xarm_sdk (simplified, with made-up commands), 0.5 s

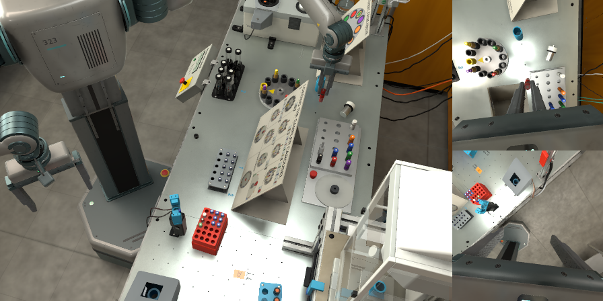R 493 -170 1304, 0 0 -100, 0 -100 0, 128. L 345 748 1076, 0 1 -100, 67 74 1, 15. Base. Camera 1128 -26 2254, -50 24 -83, 44 90 0
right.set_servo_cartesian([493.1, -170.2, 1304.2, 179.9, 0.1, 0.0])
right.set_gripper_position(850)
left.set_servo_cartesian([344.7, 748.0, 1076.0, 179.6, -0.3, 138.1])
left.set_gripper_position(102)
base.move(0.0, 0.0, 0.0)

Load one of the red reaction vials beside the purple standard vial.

right.set_servo_cartesian([492.9, -170.2, 1304.4, 179.9, 0.1, 0.0])
left.set_servo_cartesian([210.9, 680.7, 1072.4, 180.2, -0.1, 138.1])
left.set_gripper_position(0)
base.move(0.1, 0.0, 0.0)
